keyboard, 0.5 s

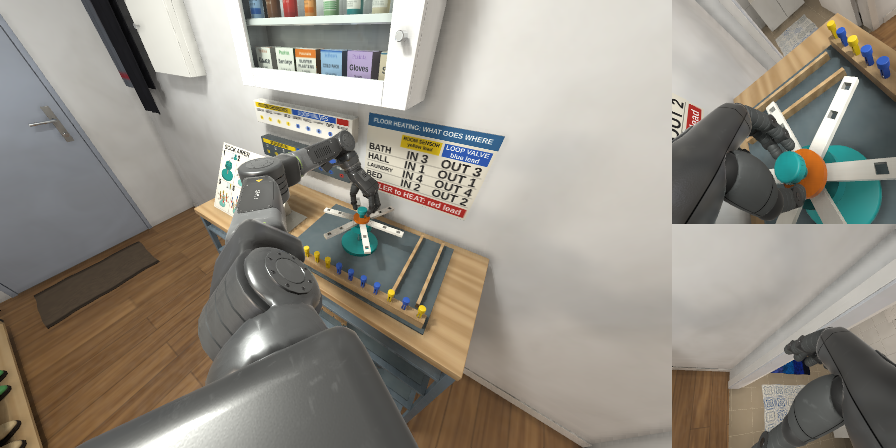R 572 28 -12, -1 100 0, 90 1 43, 96, tips 15 -12 123, 21 106 124, 4 106 125, -13 107 122, -28 104 102. L 91 463 618, 0 100 0, -82 0 57, 37, tips 15 -20 125, 24 -73 126, 5 -72 126, -10 -41 57, -22 -41 52. Base. Head 65 40. Camera 637, 0 65 76, 100 0 0

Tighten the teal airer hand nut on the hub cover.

R> a1 s1 L> a2 s1 q47 z5 middle 1 0 0 ring 0 1 6 little 0 0 4
